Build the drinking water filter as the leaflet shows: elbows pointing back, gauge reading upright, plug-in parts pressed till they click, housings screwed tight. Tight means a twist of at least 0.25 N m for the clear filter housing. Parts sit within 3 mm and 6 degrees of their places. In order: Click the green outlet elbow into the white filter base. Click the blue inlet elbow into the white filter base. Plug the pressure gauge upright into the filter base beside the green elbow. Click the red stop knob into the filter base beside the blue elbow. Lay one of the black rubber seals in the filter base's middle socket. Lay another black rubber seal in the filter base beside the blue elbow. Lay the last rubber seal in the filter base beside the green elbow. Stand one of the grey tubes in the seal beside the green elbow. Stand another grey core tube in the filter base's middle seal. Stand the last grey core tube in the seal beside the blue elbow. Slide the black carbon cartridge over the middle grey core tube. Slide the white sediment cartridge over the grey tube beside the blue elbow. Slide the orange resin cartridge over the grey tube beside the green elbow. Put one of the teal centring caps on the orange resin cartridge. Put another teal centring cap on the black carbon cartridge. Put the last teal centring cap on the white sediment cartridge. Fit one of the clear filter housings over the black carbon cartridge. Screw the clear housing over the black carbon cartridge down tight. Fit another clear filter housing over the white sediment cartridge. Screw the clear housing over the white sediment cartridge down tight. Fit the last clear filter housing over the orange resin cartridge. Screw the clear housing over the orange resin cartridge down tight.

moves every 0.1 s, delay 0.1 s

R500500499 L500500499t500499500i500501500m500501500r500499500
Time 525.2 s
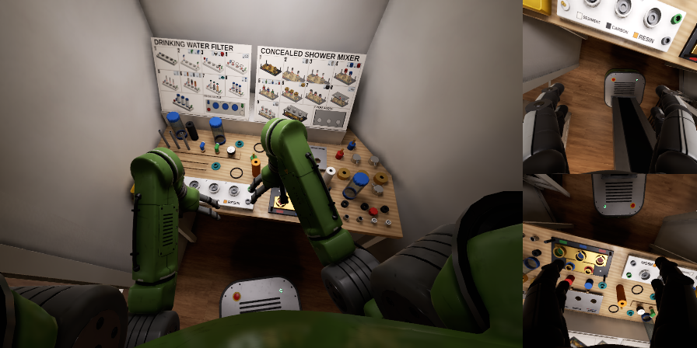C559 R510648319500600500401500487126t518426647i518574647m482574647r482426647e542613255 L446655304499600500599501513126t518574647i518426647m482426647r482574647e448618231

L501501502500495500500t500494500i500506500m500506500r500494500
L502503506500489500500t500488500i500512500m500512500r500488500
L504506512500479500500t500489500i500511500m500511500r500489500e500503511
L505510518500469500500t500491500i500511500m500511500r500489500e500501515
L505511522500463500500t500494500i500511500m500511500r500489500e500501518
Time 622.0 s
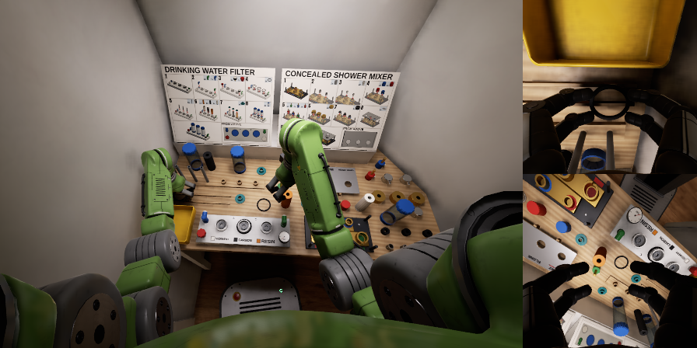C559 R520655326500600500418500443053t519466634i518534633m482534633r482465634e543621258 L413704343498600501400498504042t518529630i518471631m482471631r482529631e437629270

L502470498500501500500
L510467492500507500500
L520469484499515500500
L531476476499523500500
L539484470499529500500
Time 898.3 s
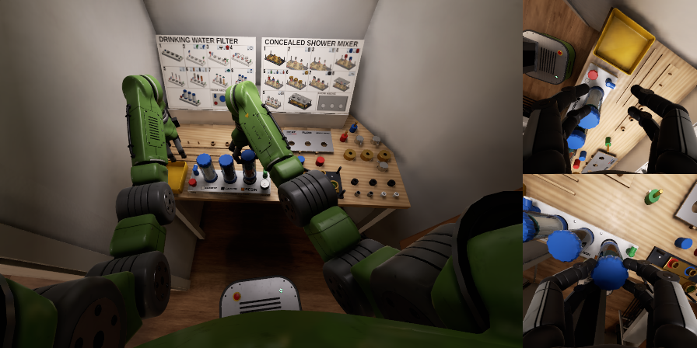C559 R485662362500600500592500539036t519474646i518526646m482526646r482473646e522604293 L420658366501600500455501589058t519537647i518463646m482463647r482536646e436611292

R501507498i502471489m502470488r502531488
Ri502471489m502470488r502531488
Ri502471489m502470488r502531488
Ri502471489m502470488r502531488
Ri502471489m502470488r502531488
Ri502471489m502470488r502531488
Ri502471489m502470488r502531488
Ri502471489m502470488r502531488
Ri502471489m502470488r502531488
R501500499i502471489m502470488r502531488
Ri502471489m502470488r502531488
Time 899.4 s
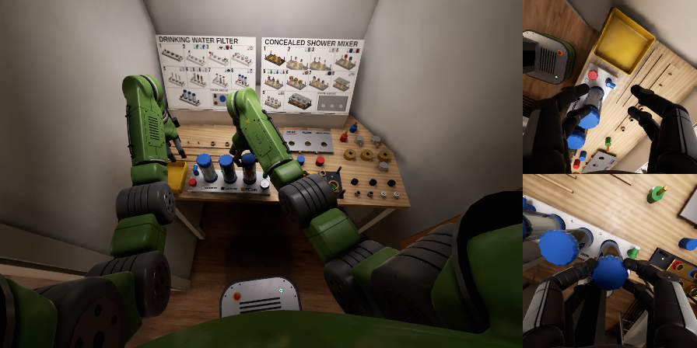C559 R485664361500600501592500539036t519474646i518526646m482526646r482473646e522606293 L420658366501600500455501589058t519537647i518463646m482463647r482536646e436611292

R501502499i502471489m502470488r502531488
R501504499i502471489m502470488r502531488
R501504499i502471489m502470488r502531488
R501503500i502471489m502470488r502531488
Ri502471489m502470488r502531488
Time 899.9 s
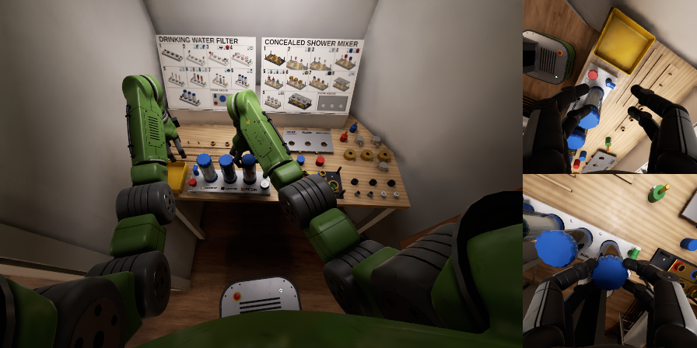C559 R485666362500600501592500539036t520474646i518526646m482526646r482473646e522606293 L420658366501600500455501589058t519537647i518463646m482463647r482536646e436611291

hold
hold
hold
hold
R502501498500510500500
R502501498500522500500
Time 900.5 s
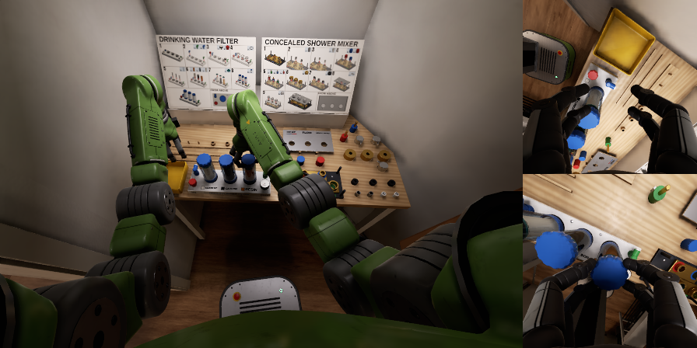C559 R485666362500600501592500538036t520474646i518526646m482526646r482473646e522607293 L420658366501600500455501589058t519537647i518463646m482463647r482536646e436611292

R502501498500535500500
R501501497500545500500
R501501497500549500500
R501501497500550500500
R501501497500551500500
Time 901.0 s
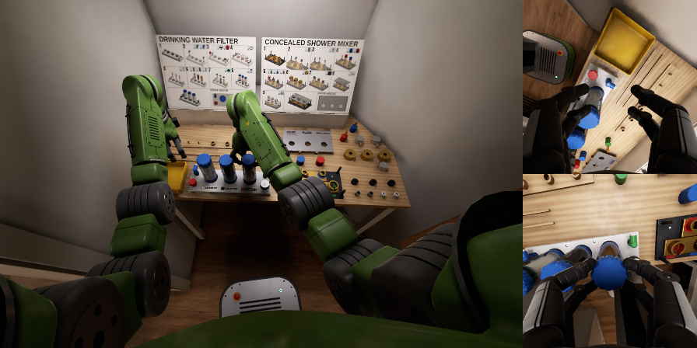C559 R485666362500600501595500468036t520474646i518526646m482526646r482473646e522610293 L420658366501600500455501589058t519537647i518463646m482463647r482536646e436611292

R501501497500551500500
R501501497499550500500
R501501497499550500500
R500501497500551500500
R500501497500551500500
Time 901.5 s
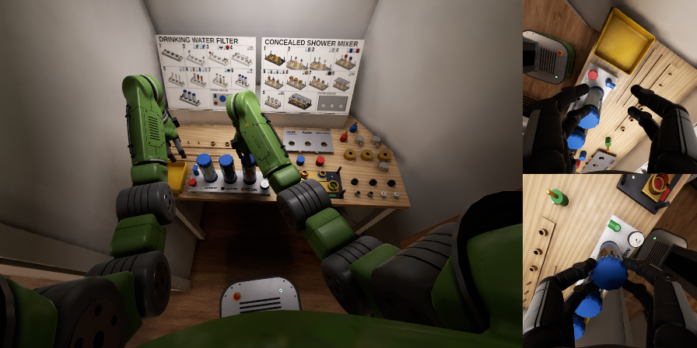C559 R485666362500600500532500405036t520474646i518526646m482526646r482473646e522614293 L420658366501600500455501589058t519537647i518463646m482463647r482536646e436611291

R500501497500550500500
R500501498500550500500
R500501498500550500500
R500501498499551500500
R500501498499551500500
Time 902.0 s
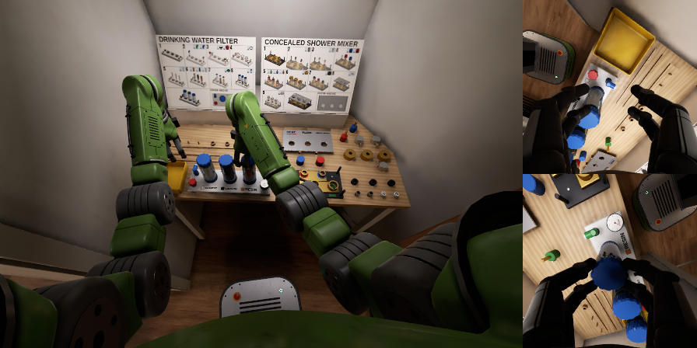C559 R485666362500600500445500417036t520474646i518526646m482526646r482473646e521617294 L420658366501600500455501589058t519537647i518463646m482463647r482536646e436611292

R500501498500550500500
R500501498500550500500
R501501498500551500500
R501501498500551500500
R501501498500550500500
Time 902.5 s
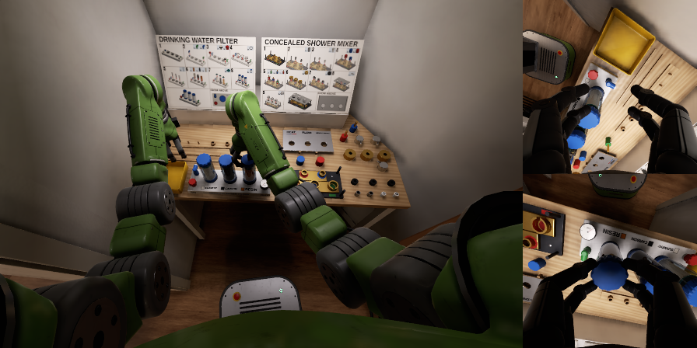C559 R485666362500600500400500494036t519474646i518526646m482526646r482473646e521619295 L420658366501600500455501589058t519537647i518463646m482463647r482536646e436611292

R501501498500550500500
R501501498500551501500
R501501498500550500500
R501501498500550500500
R501501498500550500500
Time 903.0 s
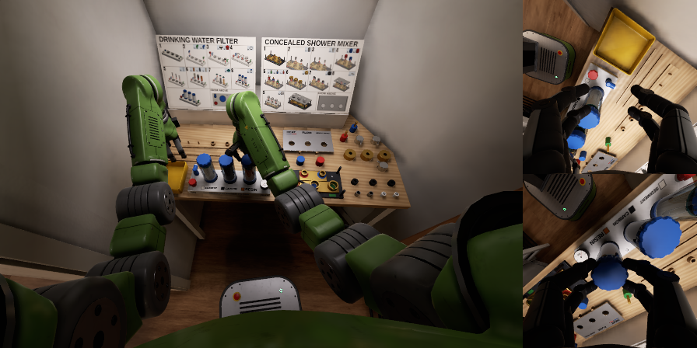C559 R485667361500600500434500575036t519474646i518526646m482526646r482473646e521622295 L420658366501600500455501589058t519537647i518463646m482463647r482536646e436611292

R502501498500549500500
R502501498500540500500
R501501498500529500500
R501500498500516500500
hold
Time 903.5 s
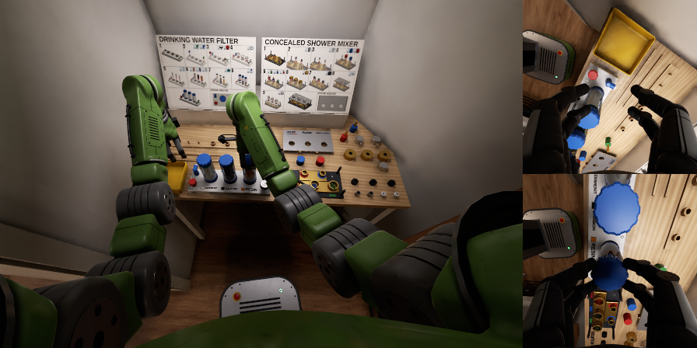C559 R485667361500600500498500600036t519474646i518526646m482526646r482473646e521623295 L420658366501600500455501589058t519537647i518463646m482463647r482536646e436611292

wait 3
Rt499510497i500484496m500484496r500516496
Rt500499500i500499500m500499500r500501500
Ri500501500m500501500r500499500
R501501498t500499500i500501500m500501500r500499500
Rt500498500i500501500m500501500r500498500
Rt500497500i500502500m500502500r500498500
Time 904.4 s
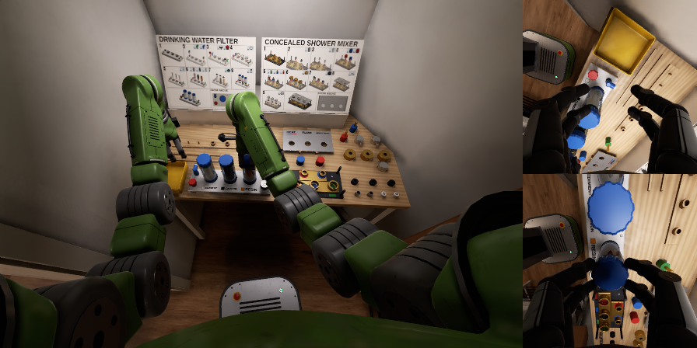C559 R485667361500600500500500600042t520472646i518529646m482529646r482471646e521623295 L420658366501600500455501589058t519537647i518463646m482463647r482536646e436611292

Rt499493500i500506500m500506500r500494500
Ri500507500m500507500
Ri500505500m500505500
Ri500502500m500502500
R501498499500495500500t500500501
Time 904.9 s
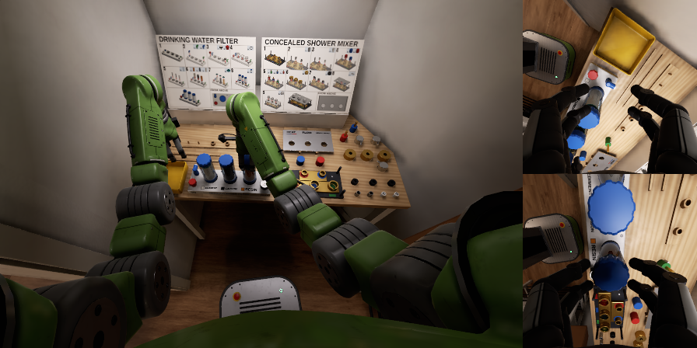C559 R485667361500600500500500600055t519465646i518536646m482536646r482465646e521623295 L420658366501600500455501589058t519537647i518463646m482463647r482536646e436611292

R501498499500484500500
R501499499500470501500
R501499499500457501500
R501499499500449500500
R501499498500447500500
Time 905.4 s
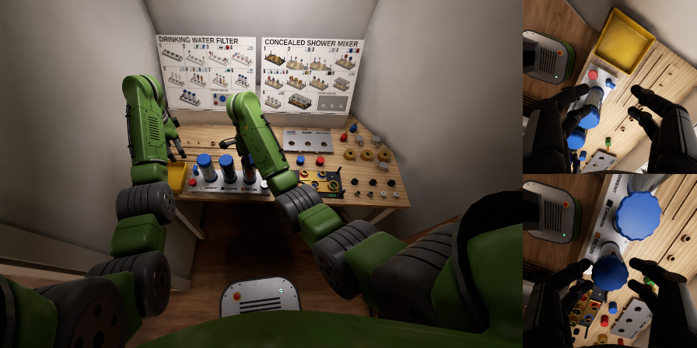C559 R485667361500600500443500582055t519465647i518536646m482536646r482465646e521622295 L420658366501600500455501589058t519537647i518463646m482463647r482536646e436611292

R501499498500447500500
R501499499501446500500
R501499499500446500500
R501498499500446500500
R501499498500446500500
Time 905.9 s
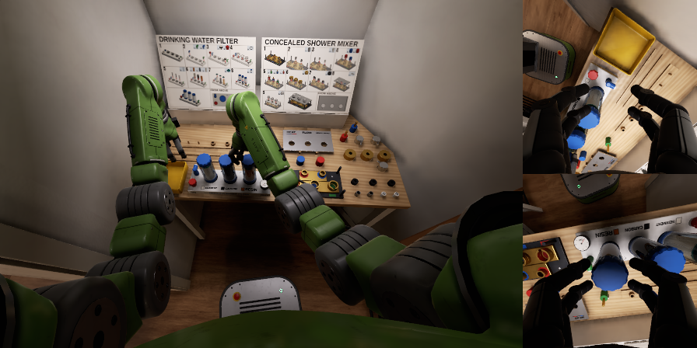C559 R486667362500600500400500498055t519465647i518536646m482536646r482465646e521620295 L420658366501600500455501589058t519537647i518463646m482463647r482536646e436611292

R501499498500447500500
R501498499500447500500
R501499499500446500500
R501499499500446500500
R501499499500447500500
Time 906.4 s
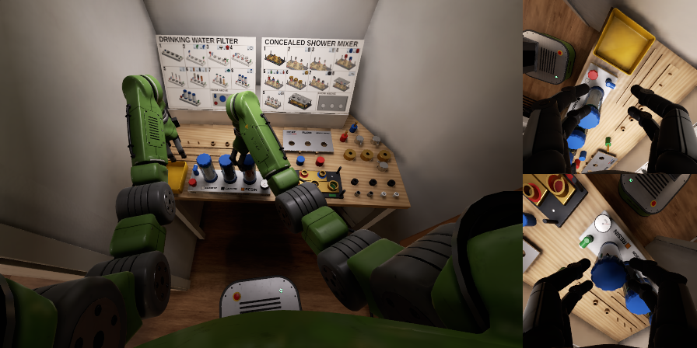C559 R486666362500600499447500415055t519465647i518536646m482536646r482465646e521617294 L420658366501600500455501589058t519537647i518463646m482463647r482536646e436611292

R501499499500447500500
R501499498500446501500
R501499498500446501500
R501499499500446500500
R501499499501446500500
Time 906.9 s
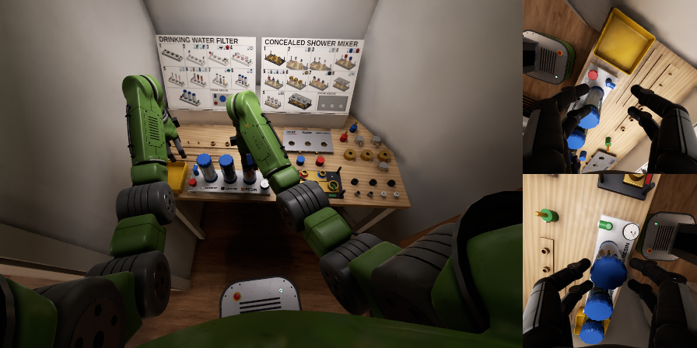C559 R485666362500600499541499409055t519465647i518536646m482536646r482465646e521614294 L420658366501600500455501589058t519537647i518463646m482463647r482536646e436611292

R500499499500446500500
R500499499500447500500
R500499499500447500500
R501499498500446501500
R501499498500446501500
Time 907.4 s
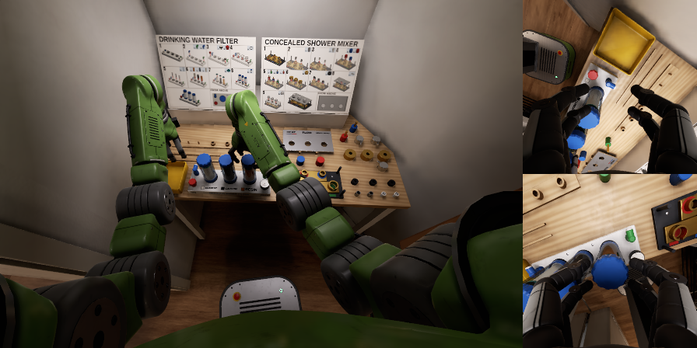C559 R485666361500600499599499484055t519465647i518536646m482536646r482465646e521611293 L420658366501600500455501589058t519537647i518463646m482463647r482536646e436611292

R502499499501446500500
R502500499500447500500
R501500499500452500500
R501499499500463500500
R501499499500476500500
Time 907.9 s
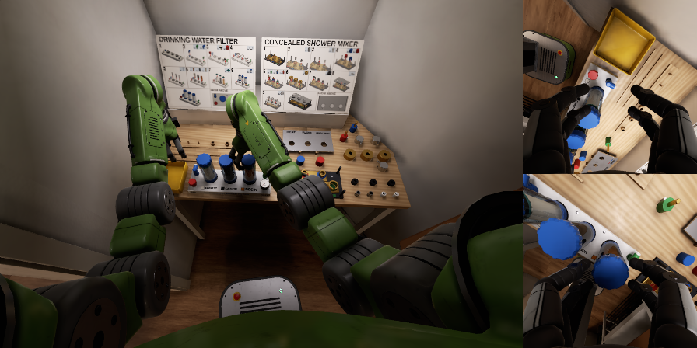C559 R485666361501600500575499566055t519465647i518536646m482536646r482465646e522607293 L420658366501600500455501589058t519537647i518463646m482463647r482536646e436611292

R501499499
hold
R501500498500500500500
hold
hold
R501499499
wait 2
Rt500506500i500495501m500495501r500505501
Rt500511500i500489501m500489501r500511501
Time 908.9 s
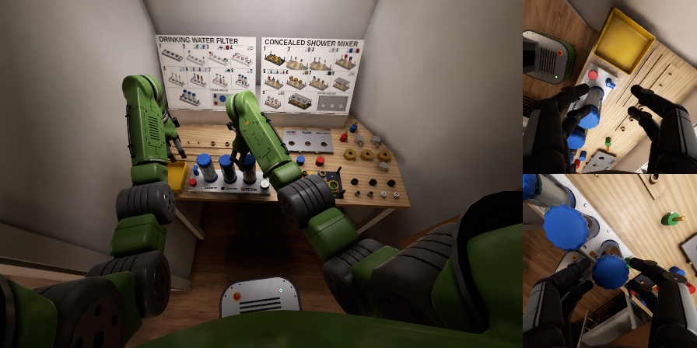C559 R485666361501600500569500573054t519465647i518536646m482535646r482465646e522607293 L420658366501600500455501589058t519537647i518463646m482463647r482536646e436611292

Rt500511500i500488500m500488500r500512500
Rt500501500i500499500m500495500r500506500
Rt500506498i500493498m500494498r500506498
Rt500515495i500480494m500481494r500518494
Rt500519493i500474491m500475491r500524491
Rt499518494i500474492
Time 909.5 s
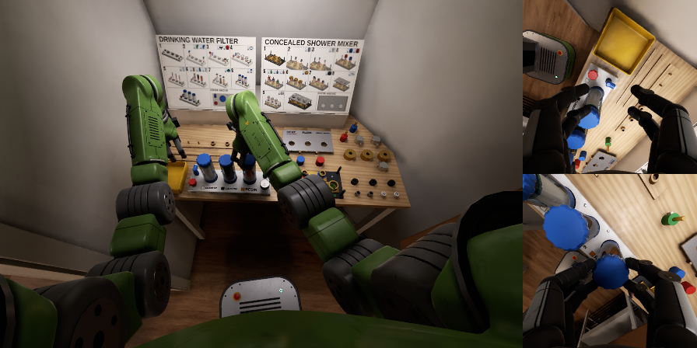C559 R485667361501600500569500573040t519473646i518529646m482527646r482474646e522607293 L420658366501600500455501589058t519537647i518463646m482463647r482536646e436611292

hold
hold
R501498499500505500500t499518494i500473491m500475491r500524491
R501498499500515500500t499521493i500470490m500472490r500527490
R501498499500528500500t500517494i500475492m500477492r500522492
R501498499501541500500
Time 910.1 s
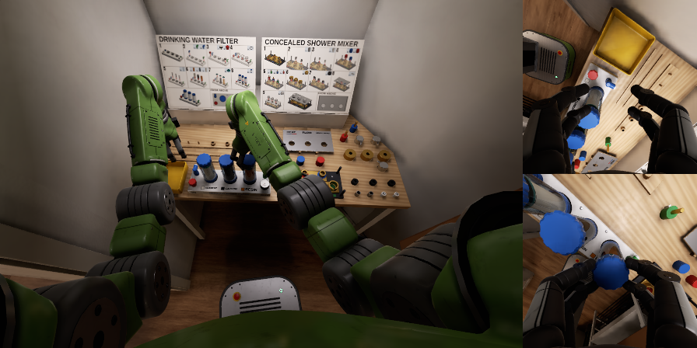C559 R485667361501600500583500556039t519474646i518529646m482527646r482475646e522608293 L420658366501600500455501589058t519537647i518463646m482463647r482536646e436611291

R501498499501548500500t499518494i500474491m500475491r500524491
R501498498500550500500t499521493i500470490m500472490r500527490
R502498498500550500500t499523492i500467488m500469488r500530488
R502499498500550500500t499524491i500466487m500468487r500532487
R502499498500550500500
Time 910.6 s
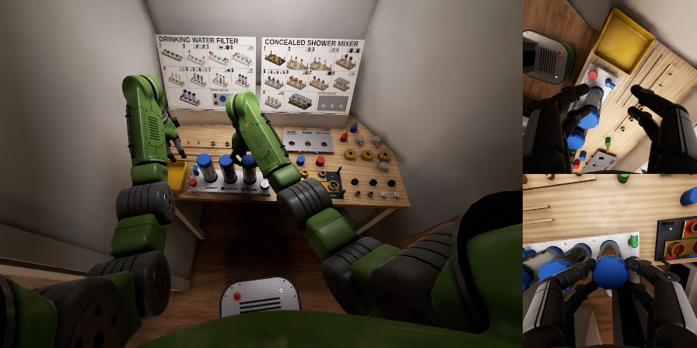C559 R485667361500600500596499470039t519474646i518528646m482526646r482475646e522612293 L420658366501600499455501589058t519537647i518463646m482463647r482536646e436611291

R502498498500551500500
R502498498500551500500
R502499497500550500500
R502499497500550500500
R502498497500550500500
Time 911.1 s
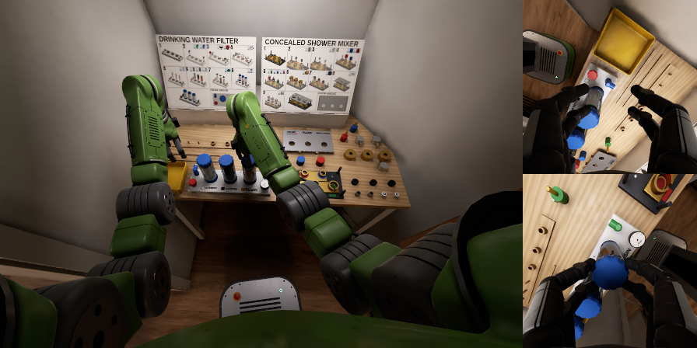C559 R485667362500600500534500406038t519473646i518528646m482526646r482474646e522616293 L420658366501600499455501589058t519537647i518463646m482463647r482536646e436611291

R502498497500550500500
R502498497500551500500
R502498497500551500500
R502498497499550500500
R502498496499550500500
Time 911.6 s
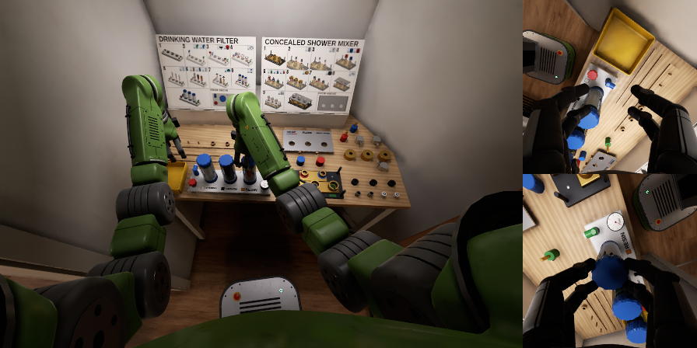C559 R486667361500600500445500416038t519473646i518528646m482526646r482474646e521618293 L420658366501600500455501589058t519537647i518463646m482463647r482536646e436611291

R502498496500550500500
R502498496500550500500
R502498496500550500500
R501498496500551500500
R501498496500551500500
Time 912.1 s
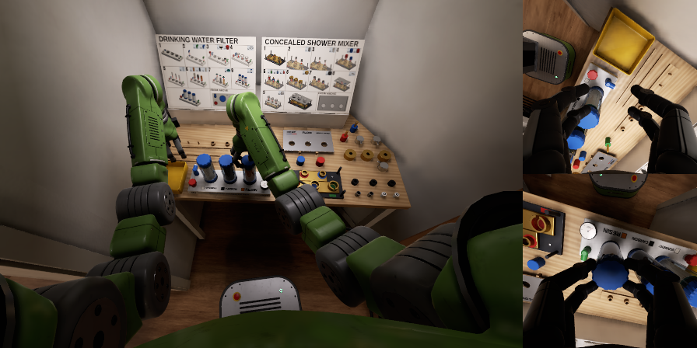C559 R486667361500600500400500493038t519474646i518528646m482526646r482475646e521621293 L420658366501600500455501589058t519537647i518463646m482463647r482536646e436611291

R501498496500550501500
R500498496500550501500
R500499496499550500500
R500499497499550500500
R500498497500550500500
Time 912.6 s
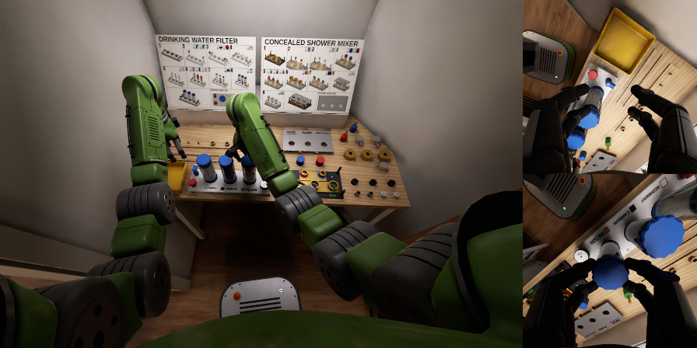C559 R486667361500600500434500575038t519474646i518528646m482526646r482475646e521623294 L420658366501600500455501589058t519537647i518463646m482463647r482536646e436611291

R500498497500550500500
R500499497500545500500
R500498497500535500500
R500498497500522500500
R500498498500510501500
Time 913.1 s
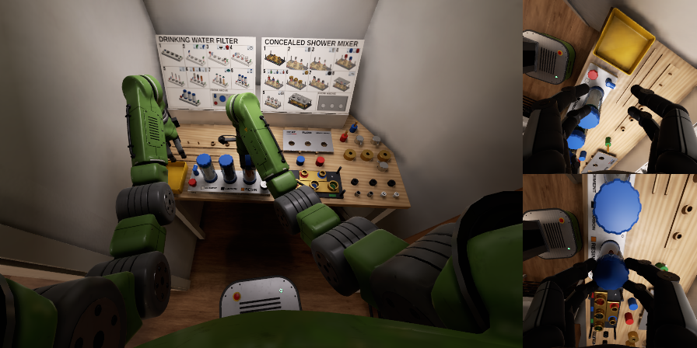C559 R485667361500600500499500600038t519474646i518528646m482526646r482475646e521624295 L420658366501600499455501589058t519537647i518463646m482463647r482536646e436611291

hold
R500498498500500500500
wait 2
Rt500512496i500482495m500483495r500517495
Rt500501500i500499500m500499500r500501500
Rt500499500i500501500m500501500r500499500
Rt500498500i500501500m500501500r500499500
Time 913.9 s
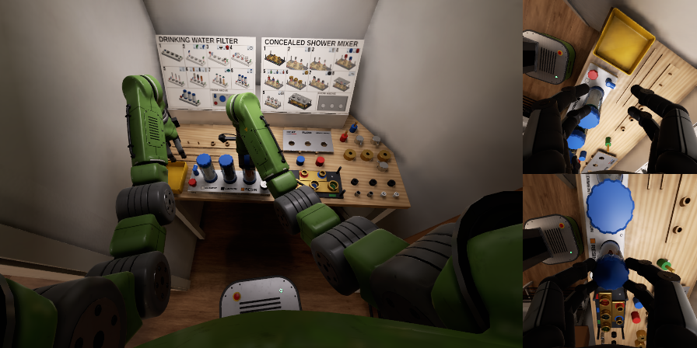C559 R485667361500600500501500600043t519472647i518531647m482529647r482473647e520624295 L420658366501600500455501589058t519537647i518463646m482463647r482536646e436611291

R500499498t500498500i500501500m500501500r500498500
Rt500498500i500502500m500502500r500498500
Rt499494500i500506500m500506500r500491500
Ri500506500m500507500r500493500
Ri500503500
Rm500502500
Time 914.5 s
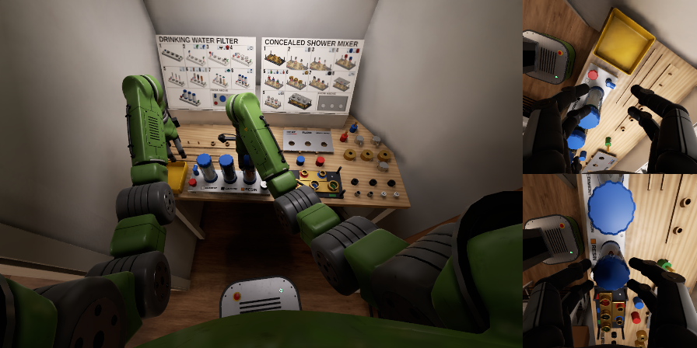C559 R485667361500600500501500600055t518465647i518536647m482536647r482465647e521624295 L420658366501600500455501589058t519537647i518463646m482463647r482536646e436611292

R501499499500494500500i500499500m500499500
R501499499500484500500m500499500
R501499499500470500500
R501499499500457500500
R501499499500449500500
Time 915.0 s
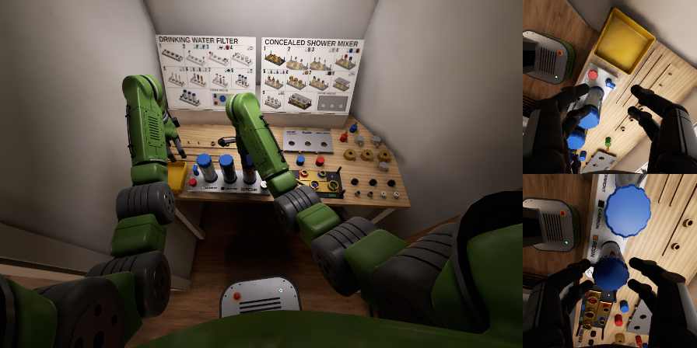C559 R485667361500600500461500592055t518465647i518536647m482536647r482465647e521623295 L420658366501600500455501589058t519537647i518463646m482463647r482536646e436611292

R501500499500446500500
R501499499500446500500
R501499498500446500500
R501500498500447500500
R501500499500447500500
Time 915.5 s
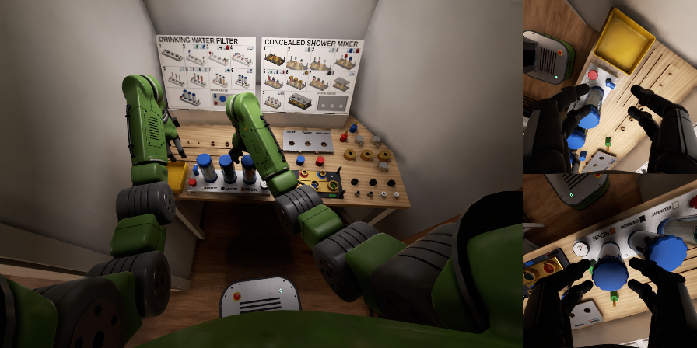C559 R486667361500600500402500519055t518465647i518536647m482536647r482465647e521622294 L420658366501600500455501589058t519537647i518463646m482463647r482536646e436611292

R501499499500446500500
R501498499500446500500
R501499499500446500500
R501500499500446500500
R501499499500446500500
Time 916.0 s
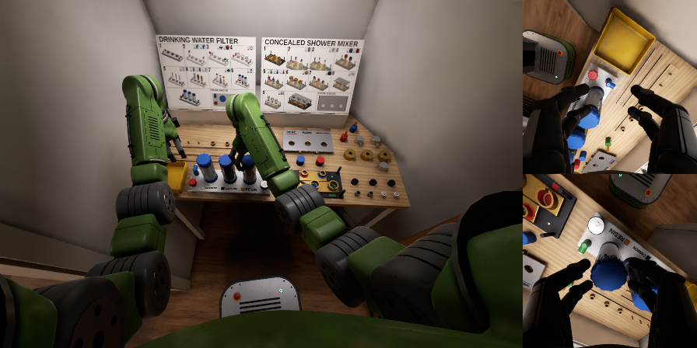C559 R485667362500600500431500428055t518465647i518536647m482536647r482465647e521620294 L420658366501600500455501589058t519537647i518463646m482463647r482536646e436611292

R501499499500446500500
R501499498500447500500
R501499499500447500500
R501499499500446500500
R501499499500446500500
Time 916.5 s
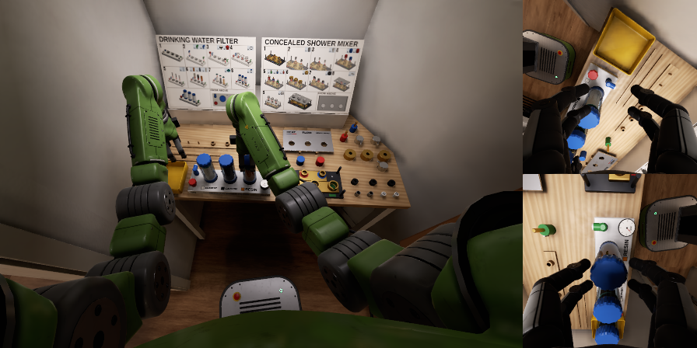C559 R485667362500600499522499402055t518465647i518536647m482536647r482465647e521617294 L420658366501600500455501589058t519537647i518463646m482463647r482536646e436611292

R501499498500446500500
R501498499500446501500
R501499499500446501500
R501499498500447500500
R501499498501447500500
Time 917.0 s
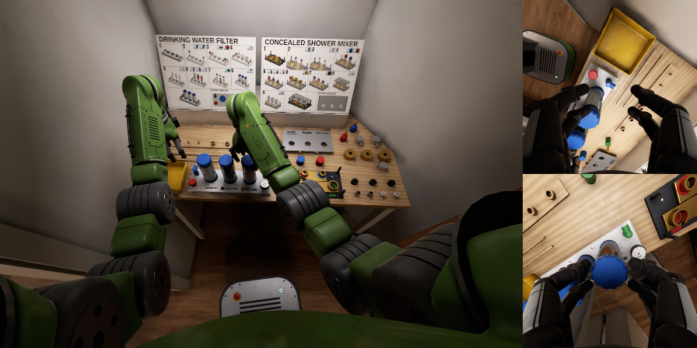C559 R485667361500600499593499465055t518465647i518536647m482536647r482465647e521614294 L420658366501600500455501589058t519537647i518463646m482463647r482536646e436611292

R501499499500446500500
R501500499500446500500
R501499499500446501500
R501500499500452500500
R501499499500463500500
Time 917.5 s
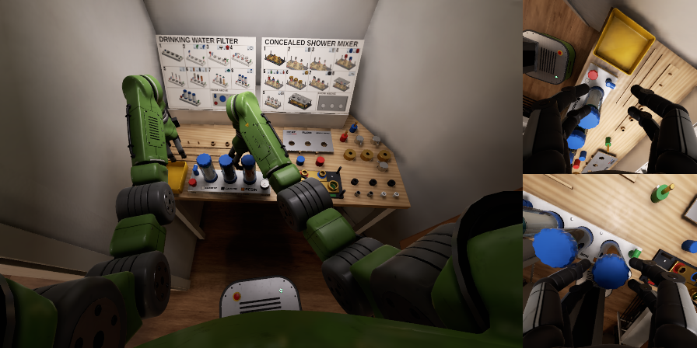C559 R485667361500600500583500556055t518465647i518536647m482536647r482465647e522610293 L420658366501600500455501589058t519537647i518463646m482463647r482536646e436611292

R501499499500477500500
R501499499500490500500
hold
hold
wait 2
Rt500506500i500494500m500494500r500506500
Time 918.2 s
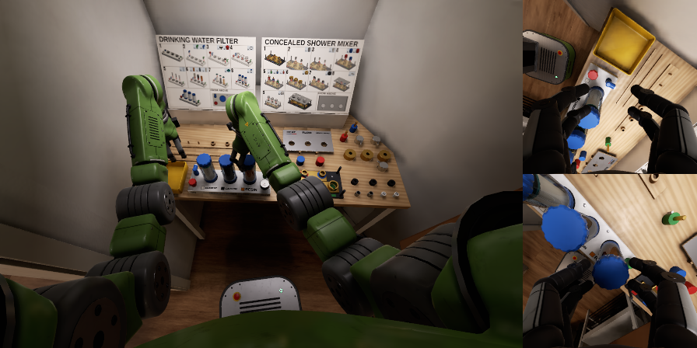C559 R485667361501600500569500572055t518465647i518536647m482536647r482465647e522609293 L420658366501600500455501589058t519537647i518463646m482463647r482536646e436611292

Rt500511500i500488500m500489500r500511500
Rt500511500i500488500m500488500r500511500
Rt500505499i500491498m500492498r500508498
Rt500513496i500479493m500481494r500517494
Rt500515494i500476491m500478492r500521492
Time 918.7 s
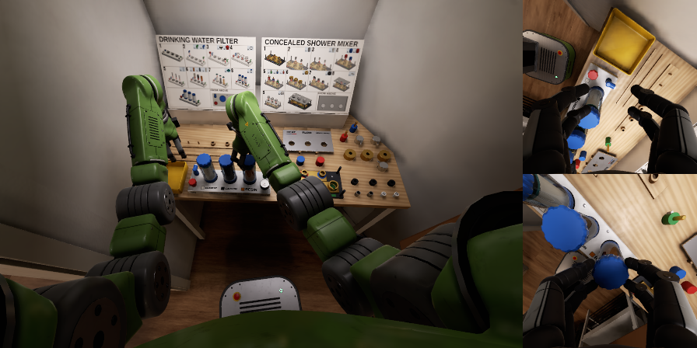C559 R485667361501600500569500572041t518472647i518529647m482528647r482474646e522609293 L420658366501600500455501589058t519537647i518463646m482463647r482536646e436611292

Rt500515495
Rt500516495i500476492m500478493r500521493
R501498498500505501500t500514495i500477492m500480493r500520493
R501498499500515500500
R501499499500528500500t499516495i500476492m500479493r500521493
R501499498501540500500t499518494i500473490m500476491r500525491
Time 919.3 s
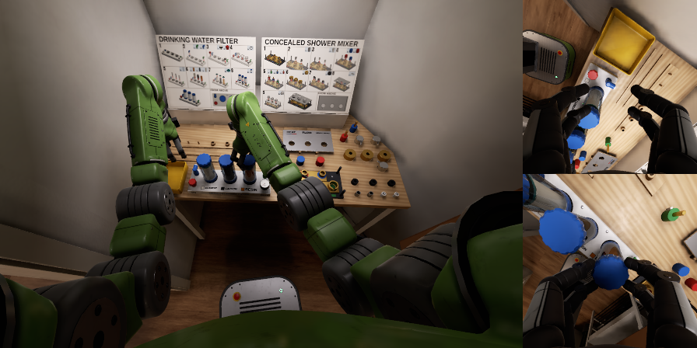C559 R485667361501600500579500561040t519473646i518528646m482527646r482474646e522610293 L420658366501600500455501589058t519537647i518463646m482463647r482536646e436611291

R501499498501547500500t500520493i500470488m500473490r500528489
R501498499500550500500t500522492i500469487m500471489r500529488
R501498499500551500500
R501498498500551500500
R501498498500550500500
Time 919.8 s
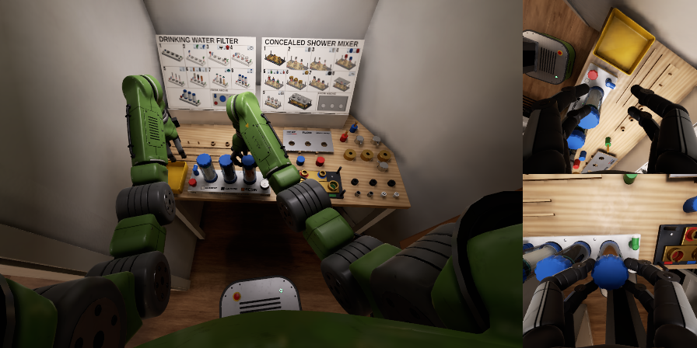C559 R485667361500600500598500478039t519473646i518528646m482526646r482474646e522614293 L420658366501600500455501589058t519537647i518463646m482463647r482536646e436611291

R501499498500550500500
R502498498500550500500
R502498498500550500500
R501499498500551499500
R502499498500551499500
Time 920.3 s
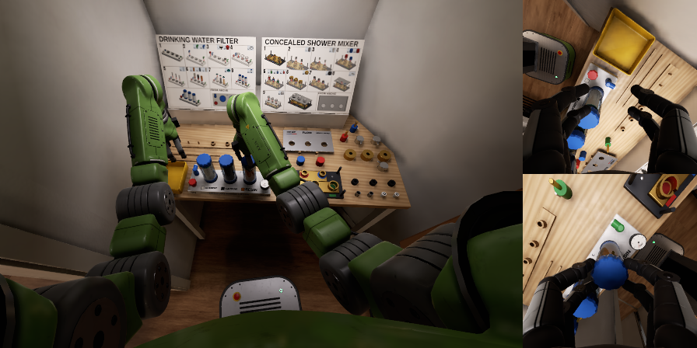C559 R485668362500600500542500409039t519473646i518527646m482526646r482474646e522617293 L420658366501600500455501589058t519537647i518463646m482463647r482536646e436611291

R502498497500551500500
R502498497500550500500
R502498497500550500500
R502498497500551500500
R502498497499551500500
